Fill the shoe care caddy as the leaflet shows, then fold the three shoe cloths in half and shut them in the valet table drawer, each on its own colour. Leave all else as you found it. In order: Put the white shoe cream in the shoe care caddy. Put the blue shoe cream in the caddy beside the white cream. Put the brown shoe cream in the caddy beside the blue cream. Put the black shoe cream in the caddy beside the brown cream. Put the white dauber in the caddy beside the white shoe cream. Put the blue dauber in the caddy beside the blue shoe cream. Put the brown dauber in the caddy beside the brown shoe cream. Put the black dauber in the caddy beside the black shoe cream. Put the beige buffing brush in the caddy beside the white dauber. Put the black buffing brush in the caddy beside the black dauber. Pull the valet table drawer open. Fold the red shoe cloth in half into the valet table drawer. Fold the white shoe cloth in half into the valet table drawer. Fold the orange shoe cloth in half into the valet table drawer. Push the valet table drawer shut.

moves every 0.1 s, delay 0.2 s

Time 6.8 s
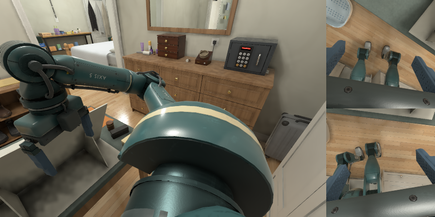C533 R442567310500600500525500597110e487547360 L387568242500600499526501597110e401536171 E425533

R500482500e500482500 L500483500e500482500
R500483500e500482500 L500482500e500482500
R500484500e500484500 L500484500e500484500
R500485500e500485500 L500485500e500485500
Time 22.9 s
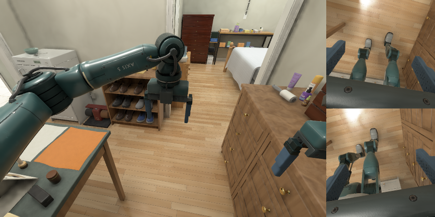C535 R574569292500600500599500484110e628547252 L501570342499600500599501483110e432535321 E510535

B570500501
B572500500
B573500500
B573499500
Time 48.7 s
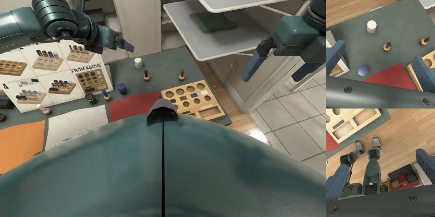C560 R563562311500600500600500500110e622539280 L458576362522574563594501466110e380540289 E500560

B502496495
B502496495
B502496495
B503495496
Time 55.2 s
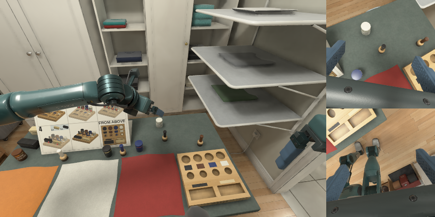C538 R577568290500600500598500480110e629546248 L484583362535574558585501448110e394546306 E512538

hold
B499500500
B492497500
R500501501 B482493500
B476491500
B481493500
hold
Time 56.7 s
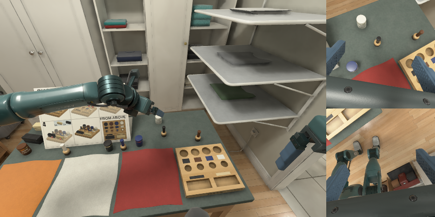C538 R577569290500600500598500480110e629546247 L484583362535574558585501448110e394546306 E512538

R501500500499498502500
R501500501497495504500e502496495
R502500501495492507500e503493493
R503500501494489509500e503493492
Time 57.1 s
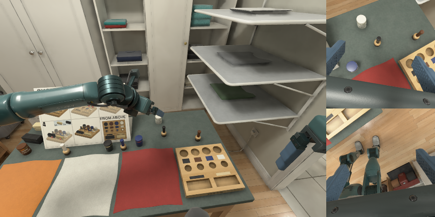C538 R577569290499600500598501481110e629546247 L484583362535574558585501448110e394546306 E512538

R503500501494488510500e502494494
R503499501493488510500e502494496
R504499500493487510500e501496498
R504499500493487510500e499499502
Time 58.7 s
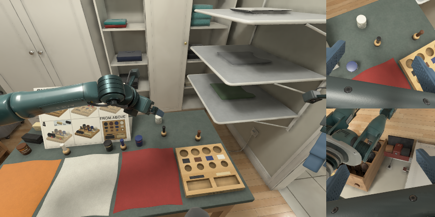C538 R581567291468586460586544526110e629541248 L484583362535574558585501448110e394546306 E512538

L502523521498496501500
L502530526498495501480
L502534530498494501500
L503536532498494501482
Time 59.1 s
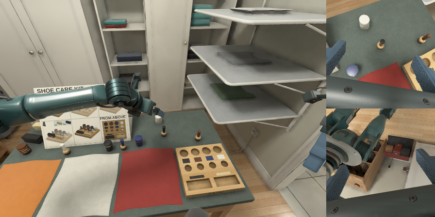C538 R581567291468586460586544526110e629541248 L485591369531575558587501452104e397549308 E512538

L503536533498494501500
L503537533498494501491
L503535532498494501500
L504533531498494501493
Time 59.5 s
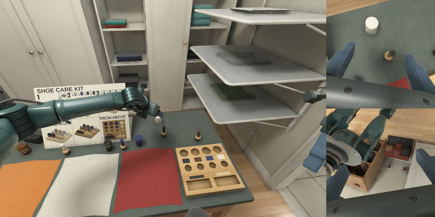C538 R581567291468586460586544526110e629541248 L486607383525578557592500460077e406555313 E512538

L504531529498494501500
L503529526498494501496
L502523520499495500500
L501517514500497500500
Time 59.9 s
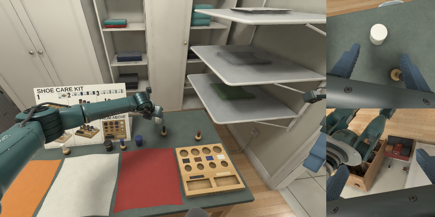C538 R581567291468586460586544526110e629541248 L487621396518580556595501468062e419561317 E512538

L500508507
L500502502
L500500500500500500500
hold
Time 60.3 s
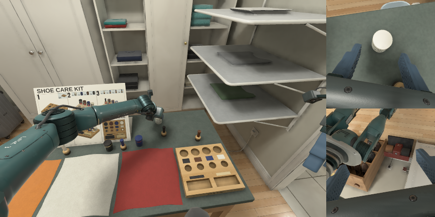C538 R581567291468586460586544526110e629541248 L488627401516581557596500472062e428564318 E512538

L501501501500500500503
L502506506
L504512511500500500493
L506517515
L506519518500500500493
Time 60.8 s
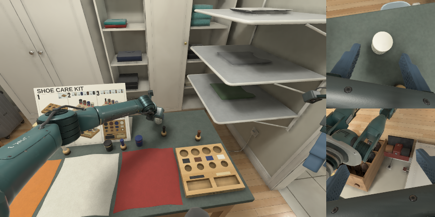C538 R581567291468586460586544526110e629541248 L488629403516581557596500472065e429564318 E512538

L505518516
L504514512
L502507506
L501502502
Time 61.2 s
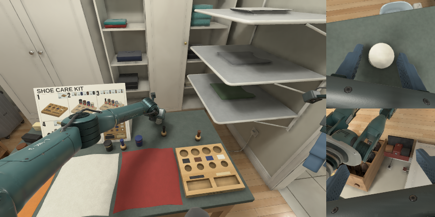C538 R581567291468586460586544526110e629541248 L491637410516581556596500472056e443567318 E512538

R500500500
hold
L500500500500500501494
hold
L500500500500500500494
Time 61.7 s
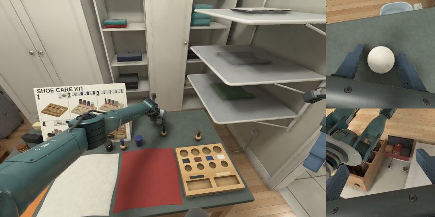C538 R581567291468586460586544526110e629541248 L491638411516581556596500472056e447568318 E512538

hold
L500500500500499500494
hold
L500499500500500500494
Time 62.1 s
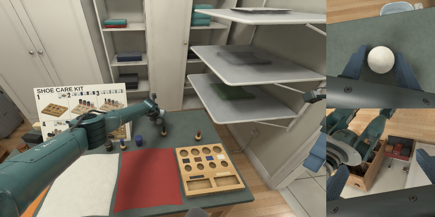C538 R581567291468586460586544526110e629541248 L491638411516581556596501472046e447568318 E512538

hold
L500500500500500500494
hold
hold
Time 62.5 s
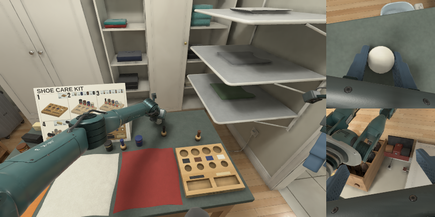C538 R581567291468586460586544526110e629541248 L491638411515581556596501472037e447568318 E512538

hold
L500491499
L499480497
L498468495
L501462491500501500500
L513464483500504500500
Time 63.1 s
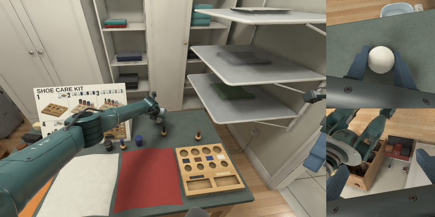C538 R581567291468586460586544526110e629541248 L491634410515581557596501472037e443566319 E512538

L527473476499506500500
L537485472499508500500
L542494470500509499500
L543500468500510499500
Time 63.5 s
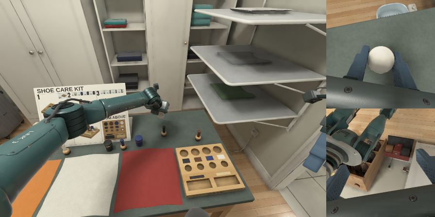C538 R581567291468586460586544526110e629541248 L497619403518581556595501468037e434560321 E512538

L543501468500510500500
L544500469500509500500
L544499470500509500500
L543499470500509500500
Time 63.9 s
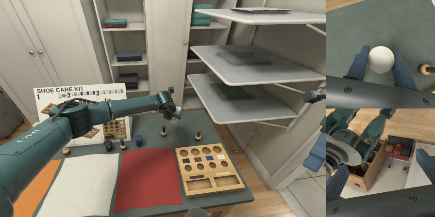C538 R581567291468586460586544526110e629541248 L515618390526581552589501454037e438560321 E512538

L542499470500509500500
L543499470500509500500
L544499470500510499500e527505495
L543500470500510499500e527505494
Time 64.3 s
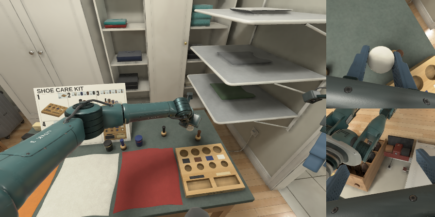C538 R581567291468586460586544526110e629541248 L534618377533581549582501443037e448561321 E512538

L541503471500509500500e528504493
L535510475500507500500
L529517479500505500500
L518519486
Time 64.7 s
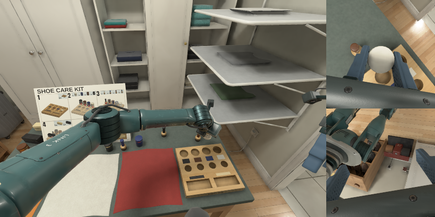C538 R581568291468586460586544526110e629541248 L553619364540581543573501432037e460563318 E512538

L509516492
L504509497
hold
hold
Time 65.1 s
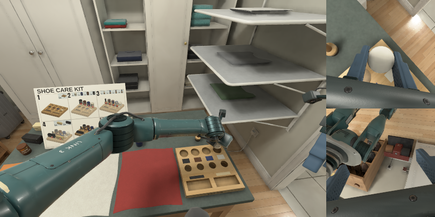C538 R581568291468586460586544526110e629541248 L562626357542581542570501428037e468566314 E512538

hold
hold
R501505503504501499500 L502503500
R502511506508501499500 L503506500
R503516508511502498500 L504507500
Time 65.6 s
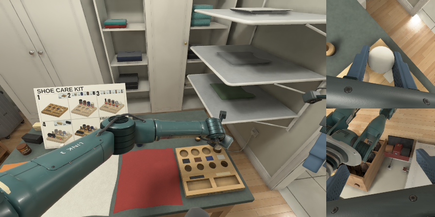C538 R581568292468586461586544526110e629541248 L563627357542581542570501429037e469566314 E512538

R504520510514504498500 L504505500
R505523512517505498500 L502503500
R505523513518504497500
R505522513517504497500
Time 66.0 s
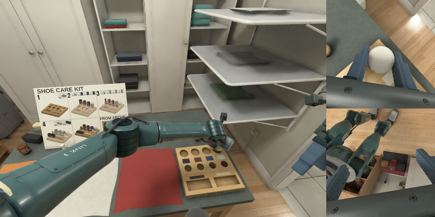C538 R583576296469593479589536529110e631542242 L564629357542581542570501429037e471567313 E512538

R505521513517504498500
R506521513518505498500
R506521513518505497500
R506521513517504497500
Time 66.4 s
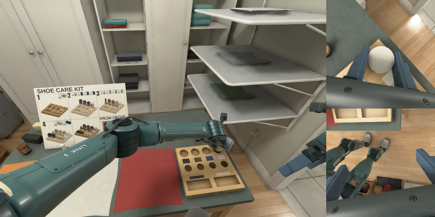C538 R585585301472596506592524532110e632543232 L564630357542581542570501428037e471568313 E512538

R505521513517504497500
R505520513518504497500
R505519512518504498500 L500500500
R506518512517504498500
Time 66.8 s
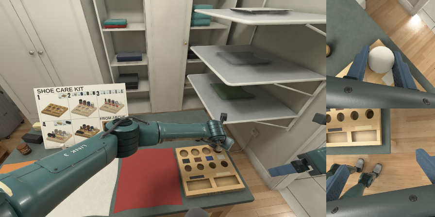C538 R587595307478592533594512531110e633542223 L564630357542581542570501429037e471568313 E512538

R506518511515504498500
R504514509512503498500
R502509506509502499500
R501505502
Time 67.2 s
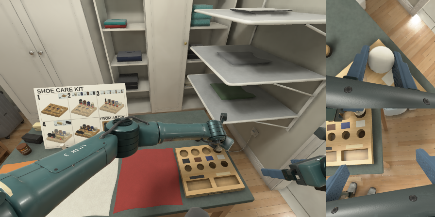C538 R590603312483582555596502527110e633542217 L564630357542581542570501429037e471568313 E512538

hold
R500500500
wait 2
L499502499
L499504498
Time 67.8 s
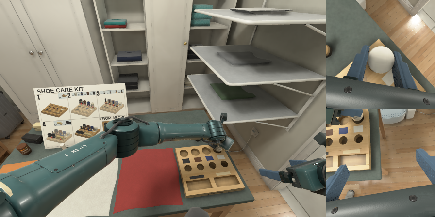C538 R590604313484579559597500526110e633542216 L564630357542581542570501429037e471568313 E512538

L499504498
hold
hold
hold
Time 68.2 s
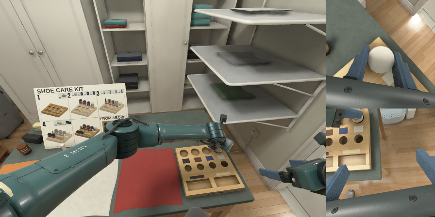C538 R590604313484579559597500526110e633542216 L564631356542581542570501429037e471568312 E512538

L500502501
L500505501
L500507500
L500507500
L500507500
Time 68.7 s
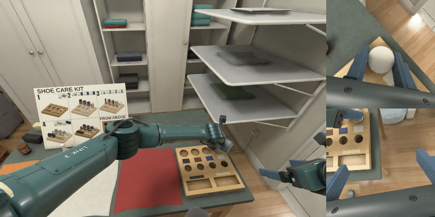C538 R590604313484579559597500526110e633542216 L564633357542581542570501429037e471569312 E512538

L501506500
L501504500
hold
hold
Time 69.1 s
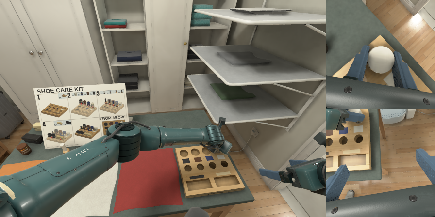C538 R590604313484579559597500526110e633542216 L564635357542581542570501428037e472570311 E512538

L499501500500500500515
L499501500500500500513
hold
hold
hold
